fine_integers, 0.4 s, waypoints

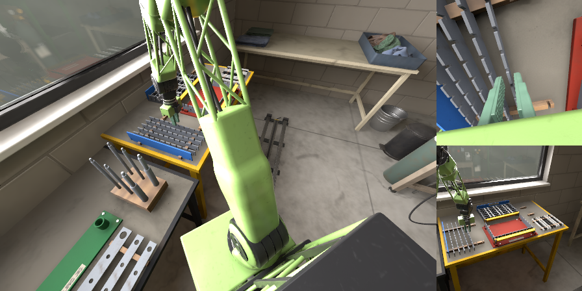R 701 63 42, 0 0 -100, 66 -75 0, 19. Base. Camera 10 159 627, 58 -30 -76, -46 -89 0
70145,6309,4191,29371,10999,-4,1900,0,0,0

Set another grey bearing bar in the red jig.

70109,6232,1134,29403,10899,17,1900,41,-54,-1
